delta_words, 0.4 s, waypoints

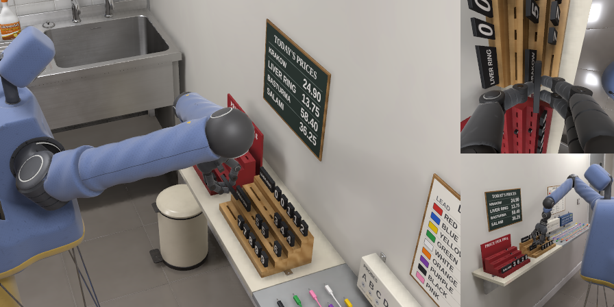R -1 1310 1676, 38 91 16, -84 41 -35, 7, tips 0 -15 175, 15 14 178, -15 15 177. Base. Camera 1449, 0 58 82, 100 -1 0

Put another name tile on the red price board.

R left 38 up 23 away 140 tipnear 3 tipleft 6 close 7t500511495i500489496m500491496 B500500499
